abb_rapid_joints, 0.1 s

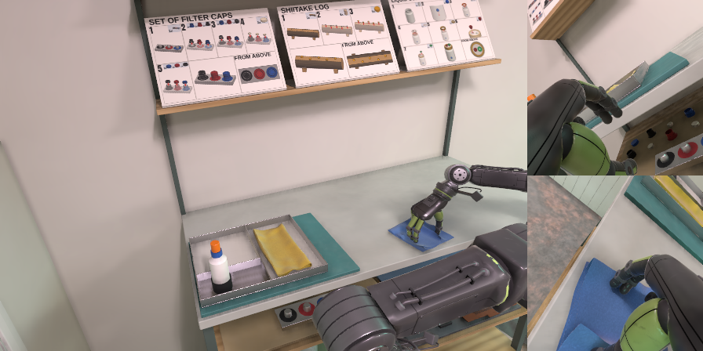R joints 65 29 -72 86 91 -63 -39, 486 -23 16, 0 2 -100, 5 100 2, 74, tips 15 0 124, 24 89 126, 7 89 125, -10 41 66, -21 39 60. L joints 8 92 -85 129 -73 -76 141, 311 381 1, 70 5 -71, -71 -5 -70, 52, tips 15 -13 124, 23 -80 125, 6 -81 125, -10 -40 66, -21 -39 60. Torso joints 407. Base. Camera -248 731 699, 88 -26 -41, -32 -94 -9
T_ROB_R: MoveAbsJ [64.9,28.7,-71.7,85.8,90.7,-62.7,-39.2], vmax, fine, tool0;
T_ROB_R: g_MoveTo 73.9;
T_ROB_R: Set_thumb [14.7,0.0,123.8];
T_ROB_R: Set_index [23.7,88.8,125.8];
T_ROB_R: Set_middle [6.5,89.0,125.5];
T_ROB_R: Set_ring [-10.2,40.5,66.1];
T_ROB_R: Set_little [-21.5,39.3,59.8];
T_ROB_L: MoveAbsJ [7.7,92.3,-84.5,128.7,-73.2,-75.6,141.1], vmax, fine, tool0;
T_ROB_L: g_MoveTo 52.0;
T_ROB_L: Set_thumb [15.1,-13.4,124.4];
T_ROB_L: Set_index [23.4,-80.0,125.4];
T_ROB_L: Set_middle [6.0,-80.7,125.3];
T_ROB_L: Set_ring [-9.7,-40.4,66.4];
T_ROB_L: Set_little [-20.8,-39.0,59.9];
Set_torso [407.5];
Set_base [0.0,0.0,0.0];

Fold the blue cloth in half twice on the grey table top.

T_ROB_R: MoveAbsJ [64.6,29.1,-71.5,86.0,90.8,-62.5,-39.5], vmax, fine, tool0;
T_ROB_R: g_MoveTo 86.7;
T_ROB_R: Set_thumb [15.2,-8.9,122.8];
T_ROB_R: Set_index [23.7,94.4,125.8];
T_ROB_R: Set_middle [6.5,95.2,125.5];
T_ROB_R: Set_ring [-10.2,40.6,65.8];
T_ROB_R: Set_little [-21.2,39.3,59.1];
T_ROB_L: g_MoveTo 52.3;
T_ROB_L: Set_thumb [15.2,-12.9,124.4];
T_ROB_L: Set_index [23.4,-80.6,125.4];
T_ROB_L: Set_middle [6.0,-80.8,125.3];
T_ROB_L: Set_ring [-9.7,-40.4,66.5];
T_ROB_L: Set_little [-21.4,-38.4,59.5];
Set_base [-0.1,0.0,0.0];
